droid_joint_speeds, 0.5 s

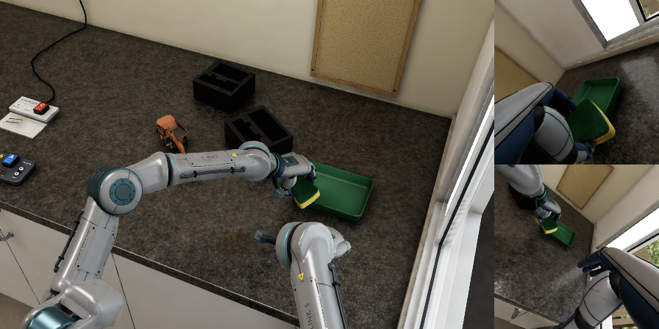R joints 145 28 66 95 91 76 -158, 525 0 1158, 0 0 -100, 94 33 0, 93, tips 15 -10 122, 21 103 119, 4 105 123, -13 105 119, -28 101 98. L joints 134 27 22 71 -38 -24 14, 745 259 1006, 23 -1 -97, -96 14 -23, 43, tips 16 -14 123, 20 -74 123, 4 -71 123, -13 -68 120, -28 -68 108. Torso joints 746. Camera 41 -384 2057, 44 54 -72, 78 -62 0

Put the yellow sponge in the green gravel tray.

[0.00, 0.00, 0.00, 0.00, 0.00, 0.00, 0.00, 0.00, 0.000, 0.000, 0.000, 0.000, 0.000, 0.000, 0.000, 0.000, 0.000, 0.000, 0.000, 0.000, 0.000, 0.000, 0.000, -0.62, -0.29, 0.22, -0.94, 0.13, 0.01, -0.08, 0.70, 0.000, 0.000, 0.000, 0.000, 0.000, 0.000, 0.000, 0.000, 0.000, 0.000, 0.000, 0.000, 0.000, 0.000, 0.000, 0.000]
